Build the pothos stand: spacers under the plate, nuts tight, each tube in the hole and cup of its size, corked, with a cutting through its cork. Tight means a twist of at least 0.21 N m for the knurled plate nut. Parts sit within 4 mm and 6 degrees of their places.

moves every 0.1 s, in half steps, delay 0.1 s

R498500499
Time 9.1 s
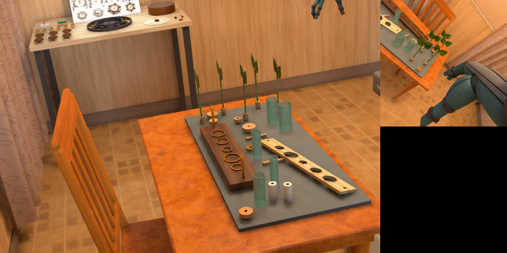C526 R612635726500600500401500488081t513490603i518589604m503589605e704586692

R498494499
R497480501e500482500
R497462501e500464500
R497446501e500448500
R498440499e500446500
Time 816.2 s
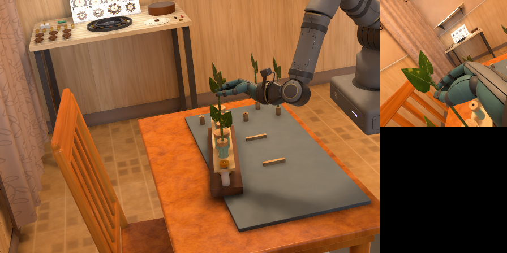C526 R505647599401513492492500600002t513532604i518547605m504547605e588582610

R498510500504500497500
R498512498
R498512498504500497500
R497516496
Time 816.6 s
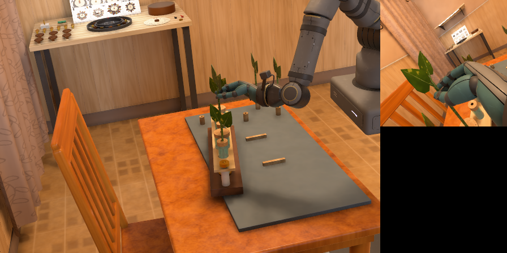C526 R504649599401514492492499600002t512532604i518547605m504547605e587583610

R500520498
R500528498502500500500
R502532502
R500534502
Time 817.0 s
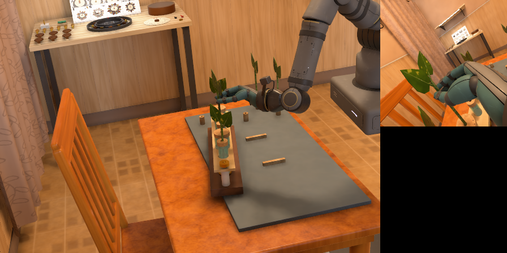C526 R504653598401515492492497600002t512532604i518547605m504547605e586585608

R499532504
R498532502
R498534502
R498532500
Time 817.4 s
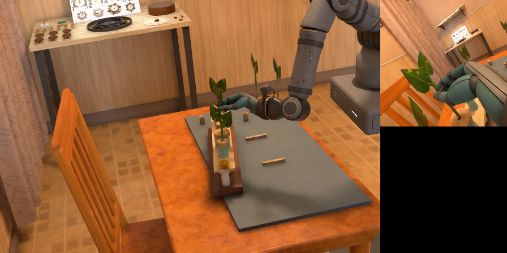C526 R504659598401515492492497600002t512532604i518547605m504547605e583589606

R498532502
R498530502t501505498m500499499
R496530503
R498528502
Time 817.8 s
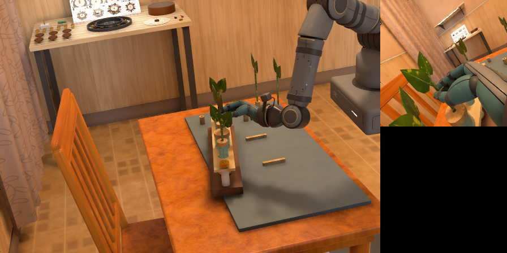C526 R504664598401515492492497600002t513532604i518547605m504547605e581593605

R498524502
R500520502
R500514502
R500512502
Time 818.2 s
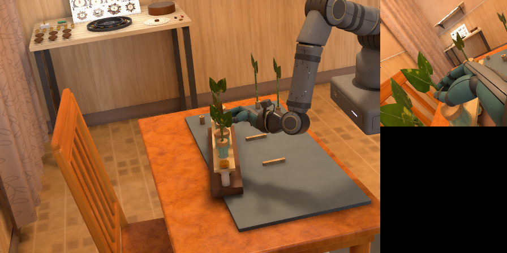C526 R504668598401515492492497600002t513532604i518547605m504547605e580597603

R501512504
R498510502
R498506502
hold
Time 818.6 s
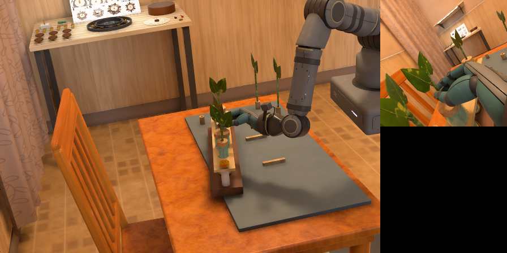C526 R504671598401515492492497600002t513532604i518547605m504547605e579598603

hold
R500500502
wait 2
Rt500502500i500498500m500499500
Rt500499500i500499500m500499500
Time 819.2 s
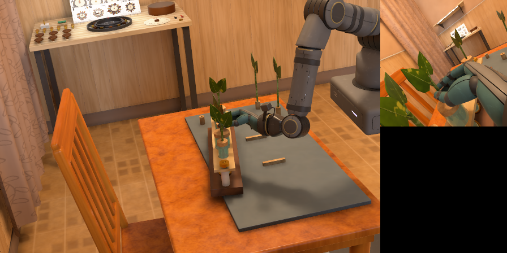C526 R504671598401515492492497600002t513532604i518547605m504547605e579599603

Ri500501500m500501500
Rt500499500i500502500m500502500
Rt500498500i500503500m500503500
Rt500497500i500503500m500504500
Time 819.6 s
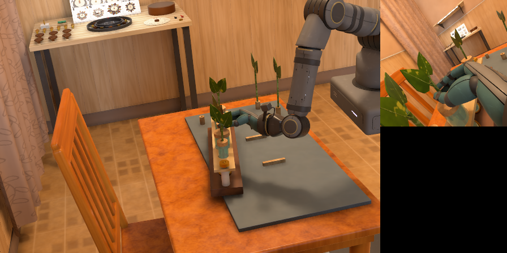C526 R504671598401515492492497600005t513530604i518548606m504549605e579599603

Rt500496500i500506500m500505500
Rt500496500
Rm500503500
Rt500498500
